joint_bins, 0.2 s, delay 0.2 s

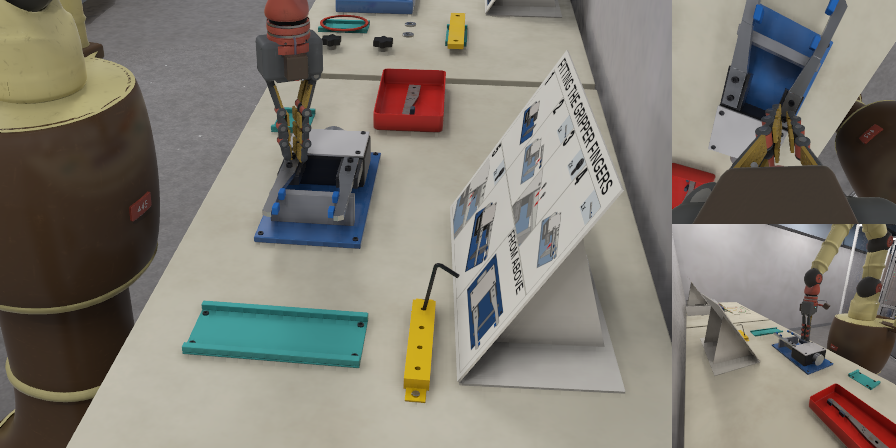R joints -9 2 40 109 0 29 59, 455 66 91, 0 0 -100, -78 -62 0, 8. Torso joints 254. Base. Camera 984 -1097 691, -32 80 -50, 93 36 -1

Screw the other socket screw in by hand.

128 128 128 128 128 128 128 27 128 128 128 128
